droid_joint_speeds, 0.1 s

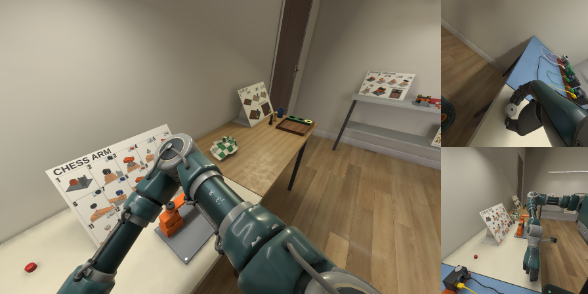R joints 93 11 -117 117 68 -29 17, 305 170 801, 0 0 -100, -14 99 0, 34, tips 15 22 125, 23 71 126, 6 71 125, -10 40 66, -21 39 60. Torso joints 625. Base. Head -44 33. Camera 118 -64 1367, 60 -59 -54, -70 -72 0

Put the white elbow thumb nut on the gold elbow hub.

[-0.03, 0.00, -0.01, -0.02, -0.03, 0.01, 0.00, 0.74, 0.000, 0.019, 0.000, 0.000, -0.021, 0.000, 0.000, -0.017, 0.000, 0.000, 0.000, 0.000, 0.000, 0.000, 0.000, 0.000, 0.000, 0.000, 0.00, 0.00, 0.00]
